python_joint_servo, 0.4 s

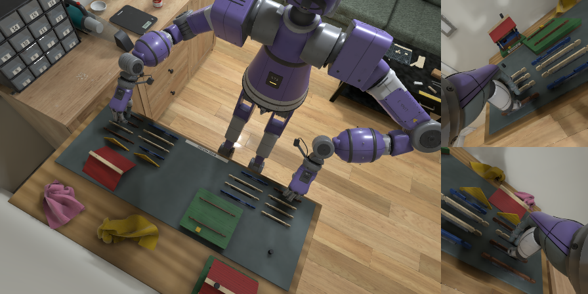R joints -16 44 27 101 60 -49 -15, 340 -480 53, 7 0 -100, 100 1 7, 13, tips 15 33 124, 24 61 126, 6 61 125, -10 40 66. L joints 38 75 -79 135 -4 -60 90, 302 236 54, 7 0 -100, -100 0 -7, 13, tips 15 -33 125, 23 -61 126, 6 -60 125, -10 -40 66. Torso joints 522. Base. Camera 739 54 970, -46 -13 -88, -45 89 11
right.servo_j([-0.281, 0.770, 0.468, 1.754, 1.042, -0.849, -0.268])
right.gripper.move(0.013)
right.move_thumb(0.015, 0.033, 0.124)
right.move_index(0.024, 0.061, 0.126)
right.move_middle(0.006, 0.061, 0.125)
right.move_ring(-0.010, 0.040, 0.066)
left.servo_j([0.663, 1.301, -1.379, 2.357, -0.077, -1.052, 1.562])
left.gripper.move(0.013)
left.move_thumb(0.015, -0.033, 0.125)
left.move_index(0.023, -0.061, 0.126)
left.move_middle(0.006, -0.060, 0.125)
left.move_ring(-0.010, -0.040, 0.066)
torso.move(0.522)
base.move(0.000, 0.000, 0.000)

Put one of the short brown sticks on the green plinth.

right.servo_j([-0.278, 0.764, 0.457, 1.745, 1.038, -0.838, -0.275])
right.move_thumb(0.015, 0.032, 0.124)
right.move_index(0.024, 0.061, 0.125)
left.servo_j([0.658, 1.299, -1.381, 2.350, -0.083, -1.049, 1.566])
left.gripper.move(0.012)
left.move_index(0.024, -0.061, 0.125)
left.move_middle(0.006, -0.061, 0.125)
left.move_ring(-0.010, -0.040, 0.065)
